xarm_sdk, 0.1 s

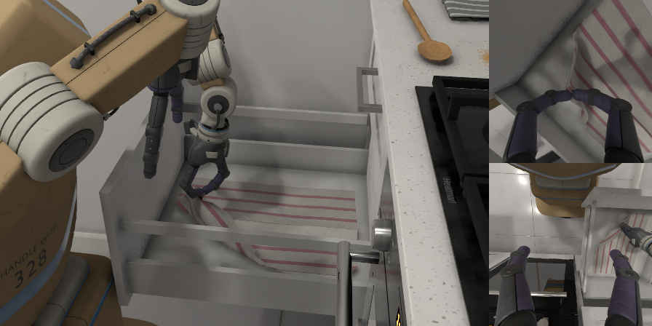R 327 44 834, -12 0 -99, 0 100 0, 126, tips 0 -74 146, 0 74 147. L 309 305 541, -19 -1 -98, 65 75 -13, 0, tips 0 11 130, 0 -5 129. Camera 543 -623 1245, -13 83 -55, 99 15 0
right.set_servo_cartesian([327.0, 43.6, 833.9, -180.0, -6.8, -180.0])
right.set_gripper_position(850)
right.move_thumb(0.0, -74.4, 146.1)
right.move_index(0.0, 73.6, 146.7)
left.set_servo_cartesian([309.4, 305.2, 541.5, -172.2, -7.7, 138.3])
left.set_gripper_position(0)
left.move_thumb(0.0, 11.0, 130.1)
left.move_index(0.0, -5.3, 129.5)

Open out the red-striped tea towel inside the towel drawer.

right.set_servo_cartesian([327.0, 43.8, 834.0, -180.0, -6.8, -180.0])
left.set_servo_cartesian([295.4, 286.1, 537.5, -168.4, -7.7, 130.2])
left.move_thumb(0.0, 5.2, 126.9)
left.move_index(0.0, 1.6, 126.1)
